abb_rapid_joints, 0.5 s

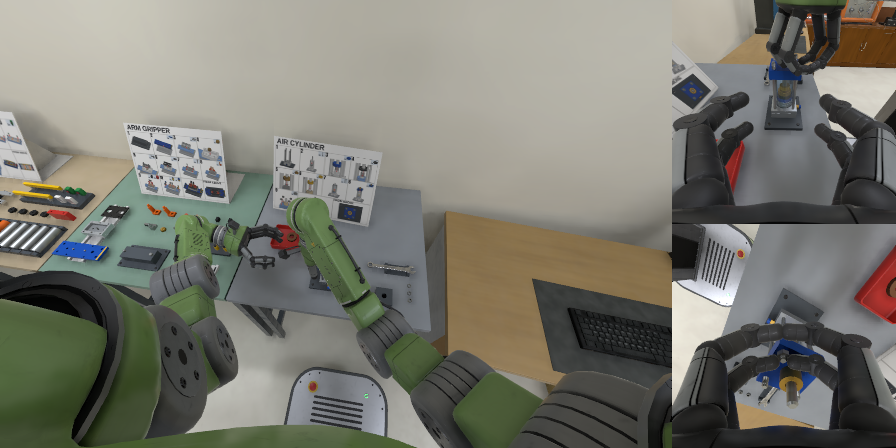R joints -43 20 13 84 112 157 125, 427 121 149, 0 0 -100, 86 50 0, 0, tips 19 -6 130, 18 5 130, -18 11 131, -18 -13 131. L joints 39 17 44 9 134 -165 41, 461 258 160, 0 -97 -26, -100 0 0, 72, tips 18 44 147, 18 -44 147, -18 -43 147, -18 44 146. Torso joints 813. Base. Camera 105 13 830, 58 8 -81, 14 -99 0
T_ROB_R: MoveAbsJ [-42.6,20.1,12.5,83.5,112.2,156.7,124.6], vmax, fine, tool0;
T_ROB_R: g_MoveTo 0.0;
T_ROB_R: Set_thumb [18.5,-6.4,129.7];
T_ROB_R: Set_index [18.4,5.0,129.7];
T_ROB_R: Set_middle [-18.4,10.6,130.7];
T_ROB_R: Set_ring [-18.4,-13.0,130.5];
T_ROB_L: MoveAbsJ [38.6,16.5,44.2,8.7,133.8,-164.5,40.9], vmax, fine, tool0;
T_ROB_L: g_MoveTo 72.2;
T_ROB_L: Set_thumb [18.4,44.0,146.6];
T_ROB_L: Set_index [18.4,-44.2,146.7];
T_ROB_L: Set_middle [-18.4,-43.4,146.9];
T_ROB_L: Set_ring [-18.4,44.3,146.4];
Set_torso [813.4];
Set_base [0.0,0.0,0.0];

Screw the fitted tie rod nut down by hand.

T_ROB_R: MoveAbsJ [-42.5,22.7,9.0,84.2,112.8,156.2,140.2], vmax, fine, tool0;
T_ROB_R: Set_thumb [18.5,0.7,125.7];
T_ROB_R: Set_index [18.4,-6.6,122.1];
T_ROB_R: Set_middle [-18.4,-3.9,122.2];
T_ROB_R: Set_ring [-18.4,1.5,123.0];
T_ROB_L: MoveAbsJ [38.6,16.8,43.8,8.6,133.9,-164.6,40.8], vmax, fine, tool0;
T_ROB_L: g_MoveTo 71.9;
T_ROB_L: Set_thumb [18.4,43.9,146.6];
T_ROB_L: Set_index [18.4,-44.3,146.7];
T_ROB_L: Set_middle [-18.4,-43.7,146.9];
T_ROB_L: Set_ring [-18.4,43.9,147.2];
Set_base [0.0,0.1,0.0];
